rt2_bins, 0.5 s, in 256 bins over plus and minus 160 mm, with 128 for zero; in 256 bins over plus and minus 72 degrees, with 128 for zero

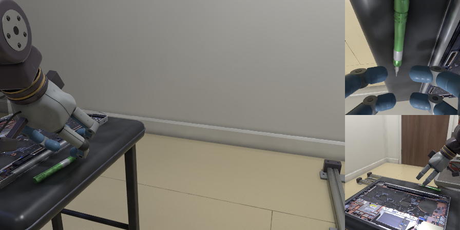R 721 -185 515, 7 -57 -82, 100 -1 9, 24, tips 18 -24 132, 18 16 130, -18 16 131, -18 -16 131. Camera 374 237 751, 31 -89 -34, -94 -33 0

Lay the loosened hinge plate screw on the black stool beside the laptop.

0 134 72 135 130 146 120 223 128 132 127 128 128 128 128 128 128 128 128 128
